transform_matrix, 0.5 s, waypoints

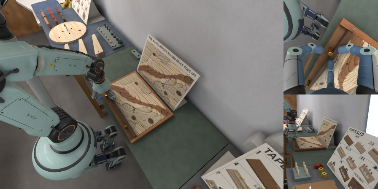R 202 110 38, 1 0 -100, 99 14 1, 41, tips 0 -29 132, 25 14 133, -25 14 133. Base. Camera 208 -352 693, 23 49 -84, 90 -44 0
matrix: -0.136 0.991 0.007 0.202 0.991 0.136 0.004 0.110 0.003 0.008 -1.000 0.038; gripper: 0.041; thumb: 0.000 -0.029 0.132; index: 0.025 0.014 0.133; middle: -0.025 0.014 0.133
base: 0.000 0.000 0.000

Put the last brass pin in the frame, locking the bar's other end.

matrix: -0.134 0.991 0.008 0.204 0.991 0.134 0.004 0.119 0.003 0.008 -1.000 0.128; gripper: 0.042; thumb: 0.000 -0.029 0.133; index: 0.026 0.015 0.133; middle: -0.025 0.015 0.133
